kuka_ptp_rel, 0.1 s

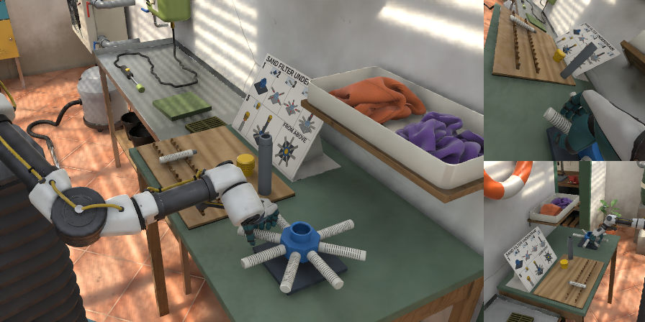R joints 12 53 75 85 -61 -54, 469 -514 65, 14 3 -99, 83 54 14, 36, tips 15 21 124, 20 73 126, 4 72 125, -13 73 122, -27 74 110. Torso joints 430. Base. Camera -153 -1169 832, 56 64 -53, 75 -67 -1

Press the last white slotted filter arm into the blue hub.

PTP_REL {A1 -0.23, A2 0.52, A3 0.79, A4 0.34, A5 -0.18, A6 0.52}
GRIP(36.1)
